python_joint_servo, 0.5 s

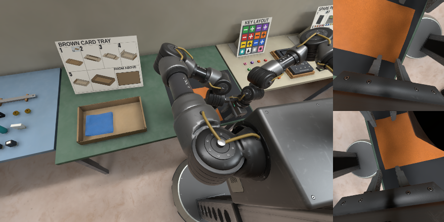R joints 83 13 -120 119 -49 -24 93, 353 -47 829, 0 26 -97, 100 8 2, 38. L joints 80 8 -115 117 -71 -22 115, 359 84 824, 3 0 -100, -99 -11 -3, 37. Torso joints 779. Base. Camera 13 389 1606, 47 -12 -88, -17 -98 4
right.servo_j([1.450, 0.222, -2.102, 2.082, -0.848, -0.418, 1.621])
right.gripper.move(0.038)
left.servo_j([1.405, 0.135, -2.008, 2.041, -1.241, -0.381, 1.999])
left.gripper.move(0.037)
torso.move(0.779)
base.move(0.000, 0.000, 0.000)

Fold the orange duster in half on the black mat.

right.servo_j([1.426, 0.178, -2.098, 2.040, -0.847, -0.424, 1.628])
left.servo_j([1.378, 0.138, -2.033, 2.081, -1.239, -0.431, 2.000])
